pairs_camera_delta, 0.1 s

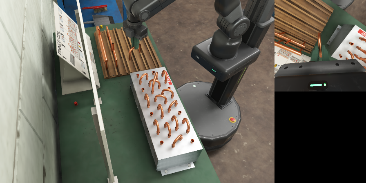R -10 -218 1116, 0 62 79, 74 53 -41, 8. Base. Camera 926, 1 -62 -78

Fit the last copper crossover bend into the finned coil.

position x=+14 y=+18 z=-29 rotation rx=-0.3 ry=+5.6 rz=+7.1 grip=-8 | base forward=+0 left=+0 turn_left=+0.0
